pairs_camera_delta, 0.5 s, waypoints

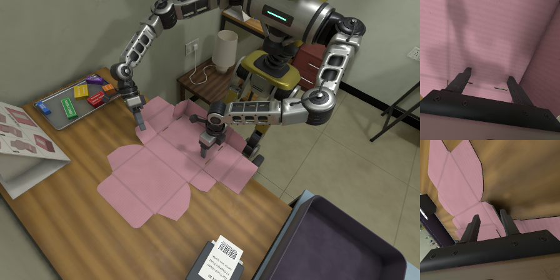R -273 -56 826, 20 89 41, -48 -28 83, 45. L 2 32 843, -11 57 82, 62 -60 50, 80. Base. Camera 1500, 11 -57 -82

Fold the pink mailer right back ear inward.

R: position x=+52 y=+25 z=-35 rotation rx=+7.6 ry=-13.9 rz=-2.0 grip=-1 | L: position x=+0 y=+6 z=+8 rotation rx=-0.1 ry=+0.0 rz=+0.0 | base forward=+0 left=+0 turn_left=+0.0
